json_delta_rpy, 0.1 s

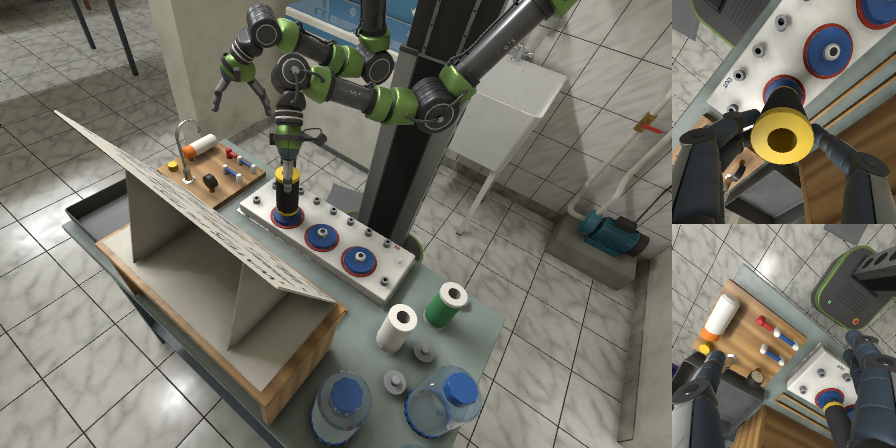R 319 -421 202, 0 0 -100, -61 79 0, 126, tips 0 -75 145, 12 74 146, -12 74 146. L 462 -154 184, 0 0 -100, 82 57 0, 50, tips 0 34 145, 12 -33 147, -12 -34 147. Base. Camera 971 207 750, -60 -25 -76, -51 85 12

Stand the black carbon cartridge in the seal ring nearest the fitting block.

{"left": {"position": {"x": -0.1, "y": -0.1, "z": -3.2}, "grip": 0.28}}
